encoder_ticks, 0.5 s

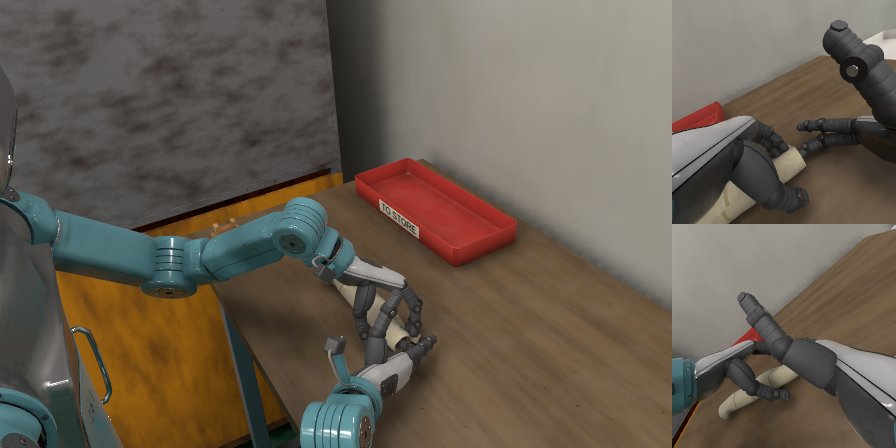R joints 32 29 -43 113 29 -37 107, 515 3 925, 13 97 -19, 93 -18 -31, 66, tips 117 46 47, 27 143 97, 4 112 125. L joints 53 13 -43 97 29 -82 52, 563 17 900, -7 -34 -94, -100 7 4, 58, tips 15 -10 124, 21 -83 125, 4 -83 125. Torso joints 269. Base. Camera 224 -611 1547, 33 78 -52, 89 -44 -9
2409,2377,1553,3329,2378,1631,3270,66,117,46,47,27,143,97,4,112,125,2651,2198,1563,3151,2378,1116,2637,58,15,-10,124,21,-83,125,4,-83,125,269,0,0,2048

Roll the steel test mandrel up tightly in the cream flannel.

2411,2351,1548,3317,2362,1624,3269,63,117,47,46,27,143,98,4,109,124,2650,2195,1563,3133,2386,1119,2631,64,15,-10,124,21,-84,125,2,-95,127,268,0,0,2048
